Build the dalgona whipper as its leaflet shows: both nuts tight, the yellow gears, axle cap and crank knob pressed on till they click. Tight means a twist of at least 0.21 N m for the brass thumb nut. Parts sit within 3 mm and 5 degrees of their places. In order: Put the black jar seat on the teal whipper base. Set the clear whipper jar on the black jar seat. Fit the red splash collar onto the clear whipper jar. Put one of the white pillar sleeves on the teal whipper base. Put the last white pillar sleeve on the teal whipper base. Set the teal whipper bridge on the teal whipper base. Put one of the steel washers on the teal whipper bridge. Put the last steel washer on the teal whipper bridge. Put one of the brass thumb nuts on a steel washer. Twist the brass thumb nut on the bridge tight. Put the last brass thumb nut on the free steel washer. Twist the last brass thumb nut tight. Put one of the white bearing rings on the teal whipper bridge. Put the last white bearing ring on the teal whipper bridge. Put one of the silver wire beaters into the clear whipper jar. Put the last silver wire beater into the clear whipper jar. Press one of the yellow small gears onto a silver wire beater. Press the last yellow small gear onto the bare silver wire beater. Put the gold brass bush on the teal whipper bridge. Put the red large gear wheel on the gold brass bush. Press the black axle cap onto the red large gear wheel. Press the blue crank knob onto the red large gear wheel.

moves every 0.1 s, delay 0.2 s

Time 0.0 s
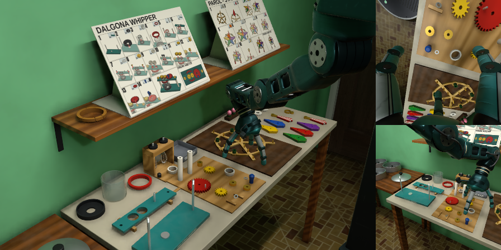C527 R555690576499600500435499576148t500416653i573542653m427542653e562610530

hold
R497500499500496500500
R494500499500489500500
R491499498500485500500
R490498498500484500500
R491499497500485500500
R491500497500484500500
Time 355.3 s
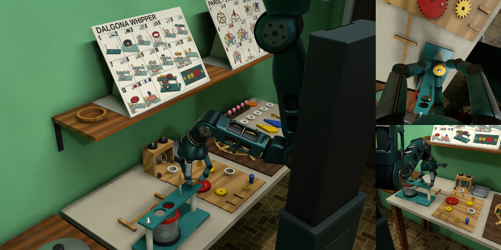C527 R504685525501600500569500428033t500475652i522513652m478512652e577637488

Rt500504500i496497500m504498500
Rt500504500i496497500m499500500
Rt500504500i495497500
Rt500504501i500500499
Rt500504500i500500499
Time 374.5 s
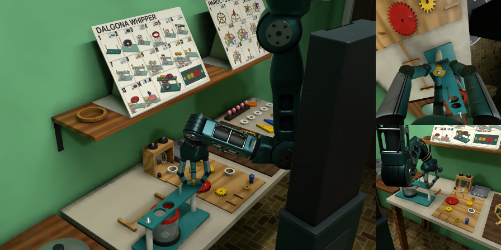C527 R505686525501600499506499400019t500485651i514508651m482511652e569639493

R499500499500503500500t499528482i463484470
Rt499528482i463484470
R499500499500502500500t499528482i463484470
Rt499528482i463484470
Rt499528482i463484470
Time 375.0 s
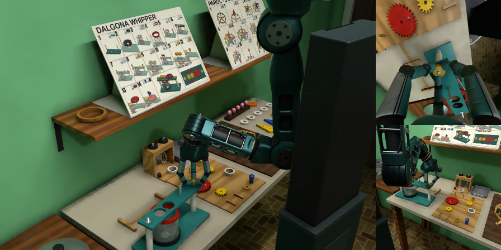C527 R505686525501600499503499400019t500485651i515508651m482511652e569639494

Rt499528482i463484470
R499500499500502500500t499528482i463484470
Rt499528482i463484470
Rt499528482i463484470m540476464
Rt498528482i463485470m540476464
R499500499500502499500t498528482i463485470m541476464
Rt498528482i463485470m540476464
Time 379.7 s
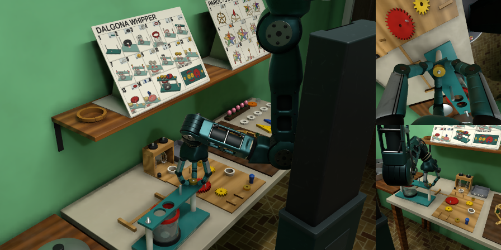C527 R505686525501600499495499400038t500474652i523513652m474515652e568639494

R499493500
R499488500m501499500
R501485501
R503485503
R502491503
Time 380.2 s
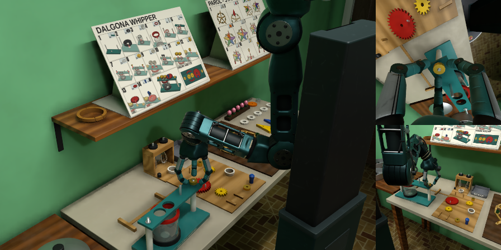C527 R505683525501600499496499400042t500471652i525514652m474515653e567639494

hold
hold
R501500501
R506501507500505500500
R512502514500510500500
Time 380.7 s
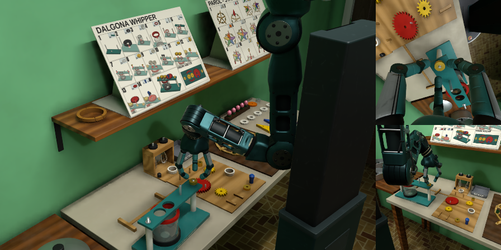C527 R506679526501600499495499400042t500471652i525514652m474515653e566639494

R514502517500511500500
R514502517501511500500
R515501517501512500500
R516502517500512500500
R520509516500514500500
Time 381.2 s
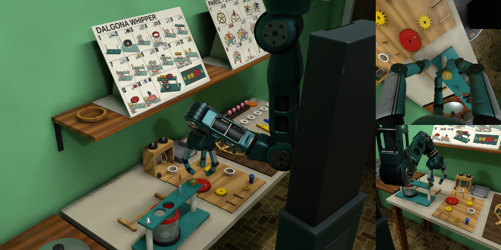C527 R513680534500600499475499403042t500471652i525514652m474515653e567639492

R524516514501516499500
R526519514501517499500
R525520515501517500500
R525519515500518500500
R524518515500517500500
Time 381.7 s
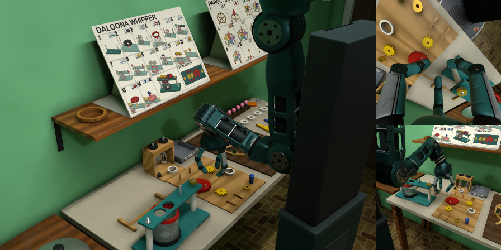C527 R525688543500600499448499414042t500471652i525514652m474515653e567638487

R524518515501517499500
R524519514501517499500
R523518512501515500500
R523516509500513500500
R522514507500511499500
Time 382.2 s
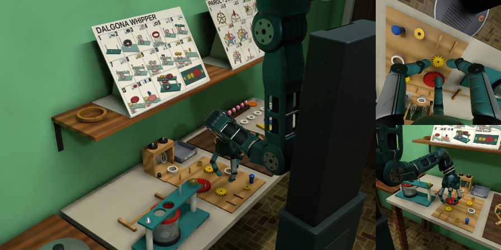C527 R538699550499600499424499435042t500471652i525514652m474515653e563639485

R520513507501511499500
R520513508501511499500
R521513509500511499500
R522514509500512500500
R521514507500511500500
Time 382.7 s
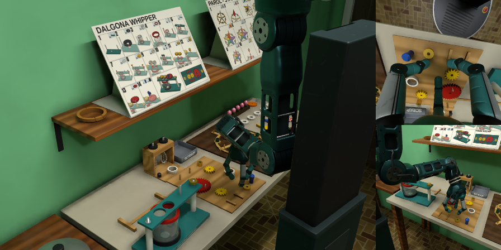C527 R550706555500600499412499452042t500471652i525514652m474515653e560639487

R513509503500507499500
hold
R500500500
hold
hold
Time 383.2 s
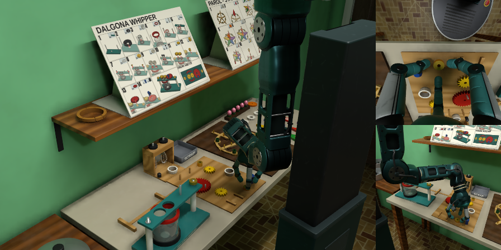C527 R555710557500600499407499462042t500471652i525514652m474515653e558639489

R500502500
R500505501
R500506501
R500506500
R500506500
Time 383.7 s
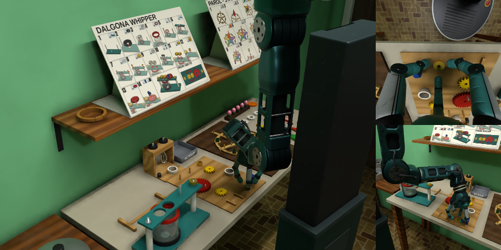C527 R555712557500600499407500462042t500471652i525514652m474515653e558639489

R500506500
R500506499
R500505500
R499503500
hold
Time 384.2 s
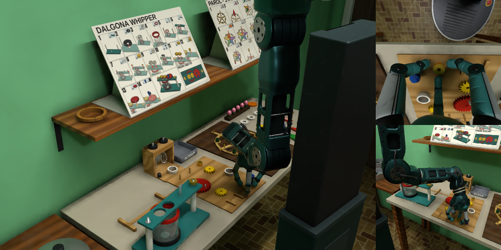C527 R555715557500600499407500462042t500471652i525514652m474515653e558639490

R500501500
hold
Rm501499500
Rt500504500i497498500m504498500
hold
Rt500504500i497498500m504497500
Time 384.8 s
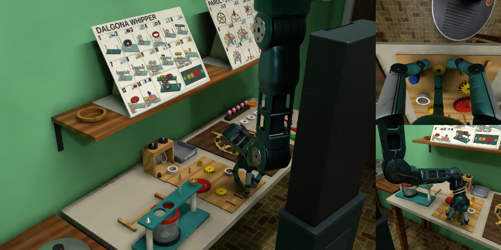C527 R555715557500600499407500462040t500472652i525514652m476514652e558639490

Rt500504500i497498500m504497500
Rt500504500i497498500m504498500
Rt500504500i497498500m504497500
Rt500504500i497498500m504497500
Rt500504501i497498501m505497500
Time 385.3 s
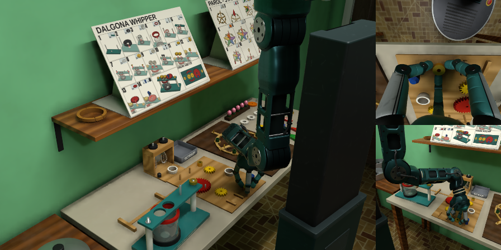C527 R555715557500600499407500462027t500479652i520511652m481511653e558639490

Rt500499500i500500501m501499499
Rt500504498i494496497m507496496
Rt500509495i487493493m513492493
R500500500t500513494i484491491m516491491
hold
Rt500511495
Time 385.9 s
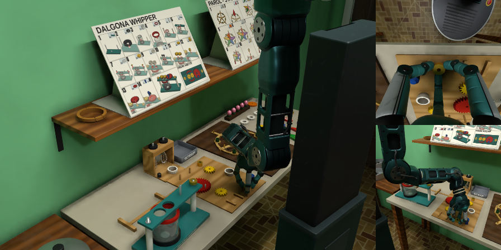C527 R555716557500600499407500462022t500481652i518510652m484509652e558639490

hold
hold
R500494500
R499488499
R499486499
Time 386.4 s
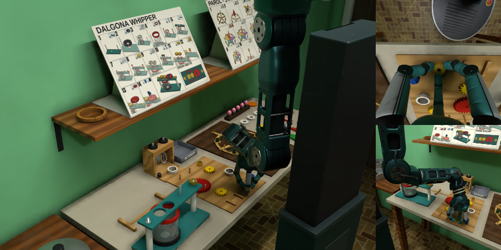C527 R555714557500600499407500462021t500482652i518510652m484509652e558639490

R498486499500499500500
R490486499500493500500
R480486498500487500500
R476486497500485500500
R475486496500485501500
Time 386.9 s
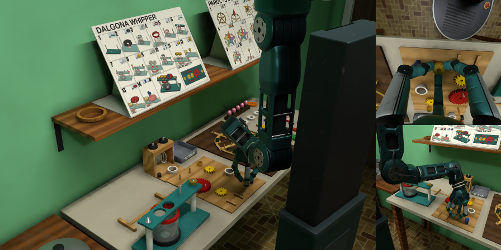C527 R551707556500600499412500453021t500482652i518510652m484509652e559639487

R475487496500485501500
R476487495500485501500
R476486495500485500500
R476484496500485500500i485490491m514492493
R476484496500484501500
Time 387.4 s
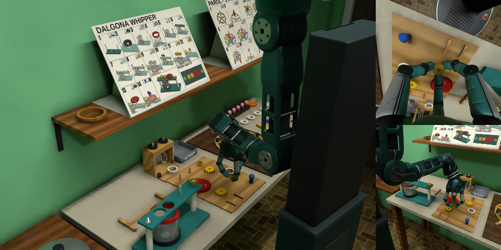C527 R538699553501600500428500430021t500482652i518510652m484509652e562639487

R477485494499484501500
R476485489499485501500
R473484486500485500500
R473484484500484500500
R473484484499484501500
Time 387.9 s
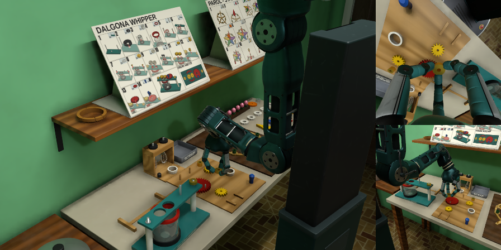C527 R524691549501600500452500413021t500482652i517510652m484509652e564639489

R473483484499484501500
R473483484500484500500
R473483482500484500500
R472482481499484501500
R473481482499484501500
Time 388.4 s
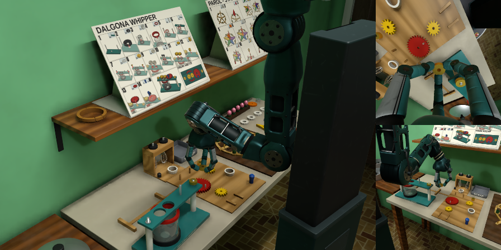C527 R509681540501600500480500402021t500482652i517510652m484509652e563639493

R473483482499484500500i485490492
R476489480499483500500i485490492
R480496477500483500500i485490492
R483499476500483500500i485490491
R483500475499483501500i485490491
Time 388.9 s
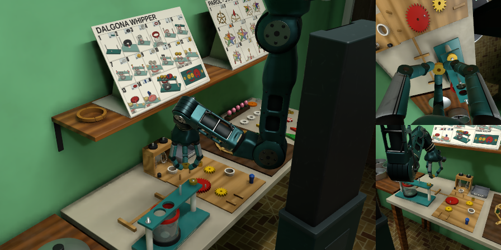C527 R496675528501600500511500401021t500482652i517510652m484509652e558640496

R483500474499482501500i485490491
R484500474499483500500i485490491
R484499476499483500500i485490491
R483498478499483500500i485490491
R483498478500483501500i485490491
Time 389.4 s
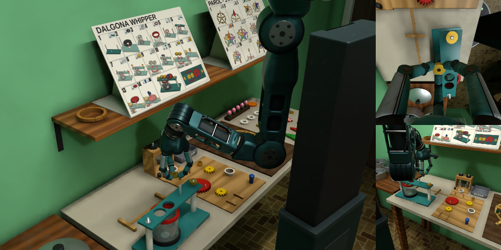C527 R487674515501600500543499410021t500482652i517510651m484509652e556640496

R483499476500483501500i486490491
R484500476499483500500i486490491
R485500477499483500500i486490492
R489501479500483500500i486490492
R493502481500484500500i486490492
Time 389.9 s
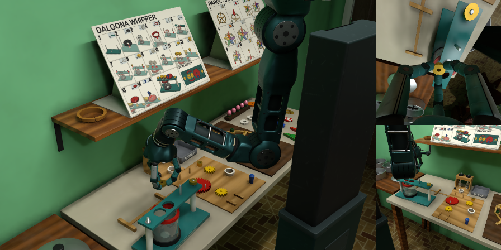C527 R478674502501600500569499428021t500482652i517510651m484509652e551640496

R494502483499485501500i486489492m513492493
R495502483499485501500i486489492
R496502482500485500500i486489492
R496502482500485500500i486489492
R497502483499485500500i486489492
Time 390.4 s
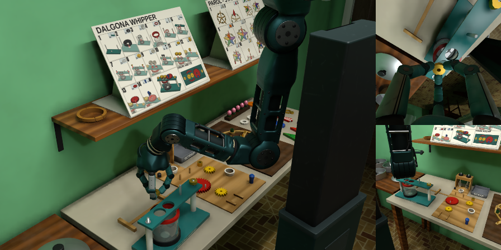C527 R475675492501600501587500451021t500482652i517510651m484509652e551640495

R497503484499485500500i486489492
R497503484500485500500i486489492
R496502484500484501500i486489492
R495501483499484501500i486489492
R496502483499486500500t500511494i486489492
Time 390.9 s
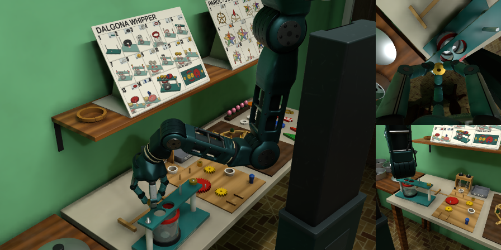C527 R473677483501600501598500479021t500482652i517510651m484509652e551640495

R496506487500492500500i486489492
R497509491500497500500i486489492
R498506496t500511495i486489492
R499502499i486489492
R500500500i486489492
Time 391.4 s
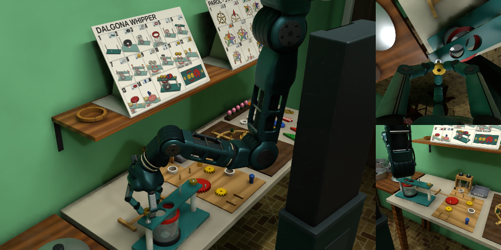C527 R471680477501600501600499492021t500482651i518510651m484509652e549639494

Ri486489492
Ri486489492
R500502500i486489492
R500503501i486489492
R500504501i486489492
R500504501i486489492
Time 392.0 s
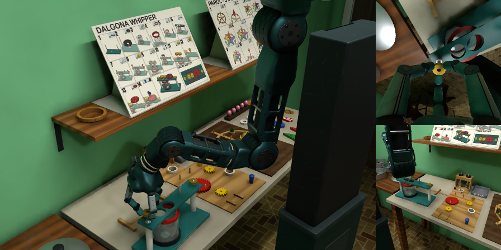C527 R471680477500600501600500492021t500482651i518510651m484509652e550639494

R501503500i486489492
R500502500i486489492
R500502500i486489492
R499502501i486489492
R500503500i486489492
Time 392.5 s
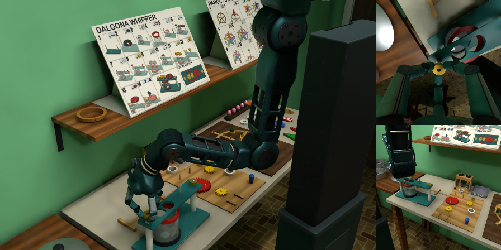C527 R471682477500600500600500492021t500482651i518510651m484509652e550640495

R500504500i486489492
R500499501i486489492
Ri486489491
Ri486489492
Ri486489492
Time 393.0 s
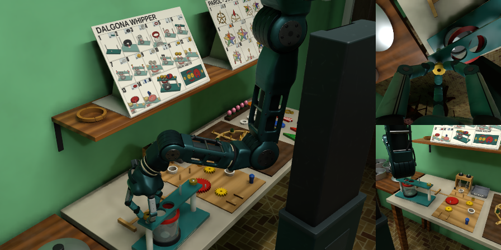C527 R471682477501600500600499492021t500482651i518510651m484509652e550640495

Ri486489491
Ri486489491
Ri486489491
Ri486489492
Ri486489492
Ri486489492
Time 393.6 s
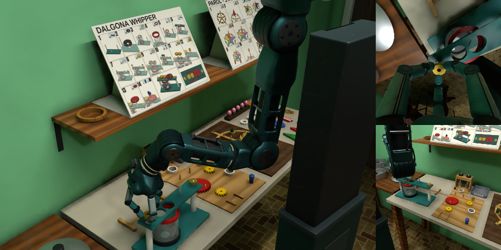C527 R471682477501600500600500492021t500482651i518510651m484509652e550640495

Ri486488492
Ri486488492
Rt501511495i486488491
Rt501511495i486488491
Rt501511495i486488491
Rt501511495i486488491
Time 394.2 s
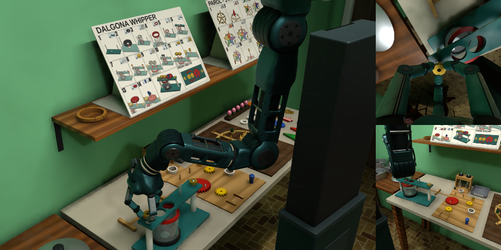C527 R471682477500600500600500492021t500482651i518510651m484509652e550640495

Rt501511495i486488491
Rt501511495i486488491m514493493
Rt501511495i486488491m514493493
Rt501511495i486488491m514493493
Rt501511495i486488492m514493494
Rt501511495i486488492m514493494
Rt501511495i486488491m514493493
Rt501511495i486488492m514493493
R500501500t501511495i486488492m514493493
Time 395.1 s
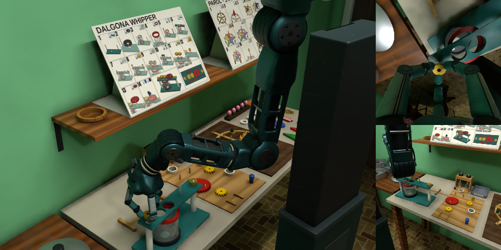C527 R471682477500600500600500492021t500482651i518510651m484509652e550640495

Rt501511495i486488492m514493493
Rt501511495i486488491m514493493
Rt501511495i485488491m514493493
Rt501511495i485488491m514493493
Rt501511495i486488492m514493493
Rt501511495i486488492m514493493
Rt501511495i485488491m514493493
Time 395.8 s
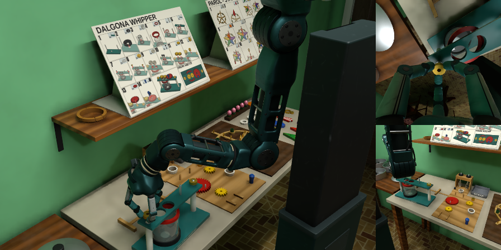C527 R471682477500600500600500492021t500482651i518510651m484509652e550640495

Rt501511495i485488491m514493493
Rt501511495i485488491m514493493
Rt501511495i485488491m514493493
Rt501511495i485488491m514493493
Rt501511495i485488491m514493493
Rt501511495i485488491m514493493
Ri485488492m514493493
Ri485488492m514493493
Rt501511495i485488491m514493493
Rt501510495i485488491m514494493
Rt501510495i485488491m514494493
Rt501510495i485488491m514494493
Rt501511495i485488491m514494493
Rt501510495i485488491m514494493
R500501500t501510495i485488491m514494493
R500502499t501510495i485488491m514494493
R500503499t501510495i485488491m514494493
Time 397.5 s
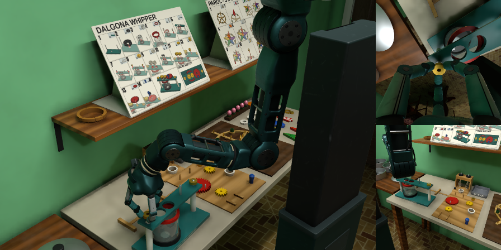C527 R471682477500600500600500492021t500482651i518510651m484509652e550640495

R500503500t501510495i485488491m514494493
R500503500t501510495i485488491m514494493
R500503500t501511495i485488491m514494493
R500502500t501510496i485488491m514494493
R500502501t501510495i485488491m514494493
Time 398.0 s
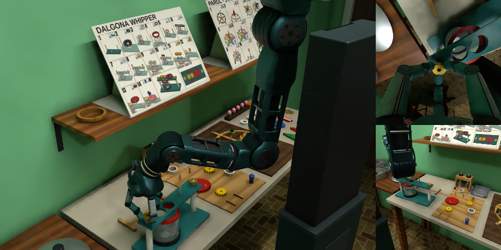C527 R471684477501600501600499492021t500482651i518510651m484509652e550640495

R500503501t501511495i485488491m514494493
Rt501511495i485488491m514494493
R500503501t501510495i485488491m514494493
R500500500t501510495i485488491m514494493
Rt501510496i486488492m514494494
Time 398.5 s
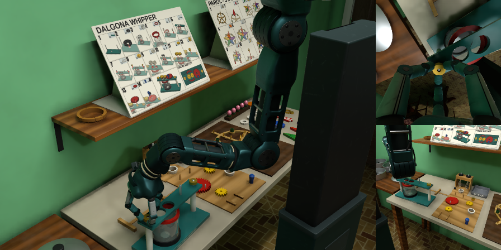C527 R471685476500600500600500492021t500482651i518510651m484509652e551640495

Rt501511496i485488491m514494494
Rt501510495i486488491m514494493
Rt501510495i486488491m514494493
Rt501511495i485488491m514494493
Rt501511495i485488491m514494493
R500501501t501510495i486488491m514494493
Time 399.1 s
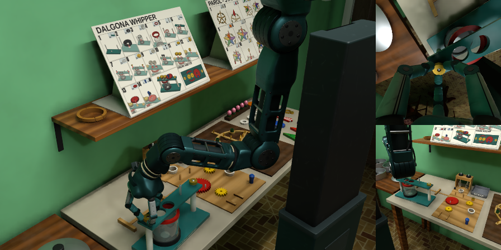C527 R471685476500600500600500492021t500482651i518510651m484509652e550640495

R500501501500504500500t501510495i486488491m514494493
R500501501500511500500t501510495i486488491m514494493
R499501501500515500500t501511495i485488491m514494493
R499501501500516500500t501511495i486488491m514494493
R500501501500517500500t501510495i486488491m514494493
R500501501500517500500t501510495i486488491m514494493
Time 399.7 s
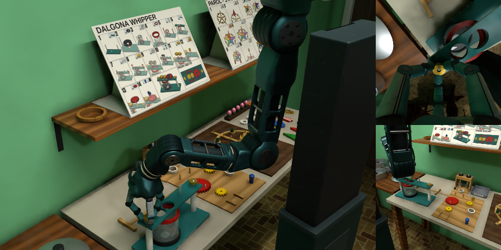C527 R471685477500600500596500473021t500482651i517510651m484509652e549639494

R499501501500517499500t501510495i486488491m514494493
R499501501500517499500t501510496i486488492m514494494
R500501501501517500500t501510496i486488492m514494493
R500501501501517500500t501510496i486488492m514494493
R499501501500517500500t501510495i485488491m514494493
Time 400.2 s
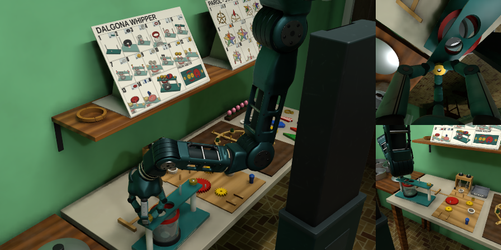C527 R471685477500600500583500444021t500482651i518510651m484509652e545639492

R499501501500517500500t501510495i485488491m514494493
R500500501500517500500t501510496i486488492m514494494
R500501501500517500500t501510496i486488492m514494494
R499501501500517499500t501510495i485488491m514494493
R499501501500517499500t501510495i486488492m514494493
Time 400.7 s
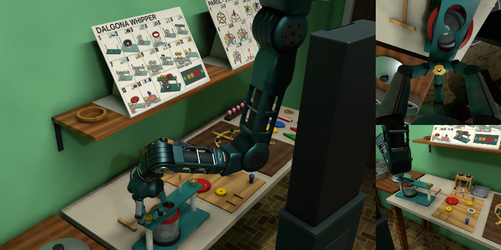C527 R471685477500600499561500421021t500483651i518510651m484509652e541638490

R500501501500517500500t501510495i486488492m514494493
R500500500500517500500t501510496i486488492m514495494
R500501501500517499500t501510495i485488491m514495493
R500501501500517499500t501510495i485488491m514495493
R500501501500513500500t501510495i486488491m514495493
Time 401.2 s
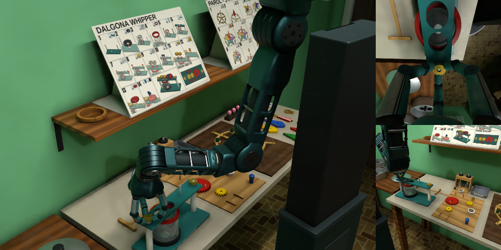C527 R471685477500600499533499406021t500483651i518510651m484509652e536637488

R500501500500506500500t501510496i486488492m514495494
Rt501510496i486488492m514495494
Rt501510496i486488492m514495494
R499501500500500500500t501510495i485488491m514495493
Rt501510495i485488491m514495493
Rt501510495i486488491m514495493
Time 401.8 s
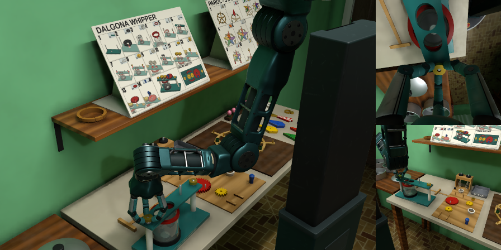C527 R471685477500600499521499402021t500483651i518510651m484509652e534636487

R500500500t500505498i493494496m507497497
Rt500500501i499500500m500500501
Rt500499500i501500500m499500500
Rt500499500i501501500m499501500
Rt500498499i501501499m498501499
Rt500497500i502501500m498501500
Rt500494500i504502500m495503500
Ri504502501
Rt500496501i502501501
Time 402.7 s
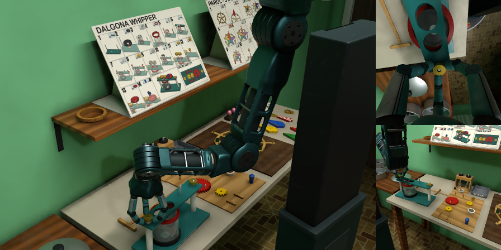C527 R471685477500600499522499402028t500479652i521512651m481511652e534637487

Rm498501500
R500500500500496500500
R500499500500488500500
R500499500500480500500
R501499501500473500500
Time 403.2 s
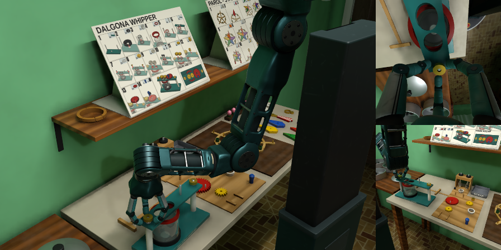C527 R471685477500600499526499403037t500473653i523514652m477513652e536637487

R501500501500470500500
R501500501500469500500
R501500500500469500500
R500500499500469501500
R500500500500470501500
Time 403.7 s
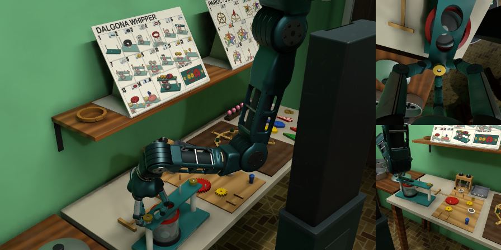C527 R471684477501600500571499430037t500473653i523514652m477513652e543639491

R500500501500470500500
R500500500499469500500
R500500500499469500500
R500500501500476501500
R500500501500489501500
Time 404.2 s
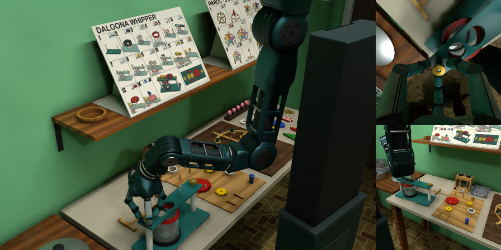C527 R471685477501600500598499480037t500473653i523514652m477513652e550639495

hold
hold
Rt500505500i496498500m504498500
hold
Rt500505500i496498500m504498500
